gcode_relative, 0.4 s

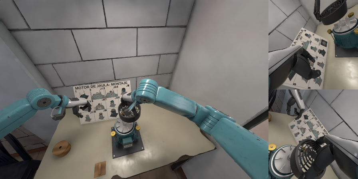R 451 12 1033, 0 0 -100, 84 54 0, 96, tips 15 -21 118, 21 112 120, 4 112 122. L 469 273 988, -1 1 -100, -80 60 1, 20, tips 15 -23 124, 15 -71 126, 6 -44 74. Base. Camera 136 -3 1429, 77 -3 -63, -4 -100 0

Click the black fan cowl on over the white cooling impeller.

T1 G91 G1 X-33.1 Y25.9 Z-23.0 A0.1 B-0.2 C6.6 S96.0
T2 G91 G1 X0.0 Y0.0 Z0.0 A0.0 B0.0 C0.0 S19.7
